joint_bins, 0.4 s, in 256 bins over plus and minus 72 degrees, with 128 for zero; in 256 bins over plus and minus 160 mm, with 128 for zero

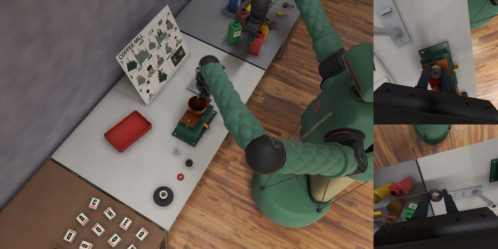R joints 116 67 -84 130 -62 106 -91, 508 -303 242, 0 0 -100, 38 93 0, 34. L joints 130 25 -119 108 122 -72 105, 686 2 148, 0 0 -100, -60 80 0, 26. Torso joints 480. Camera 691 897 1384, 4 -51 -86, -99 -15 4

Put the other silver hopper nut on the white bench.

128 128 128 128 128 128 128 1 137 123 117 128 137 136 187 0 128
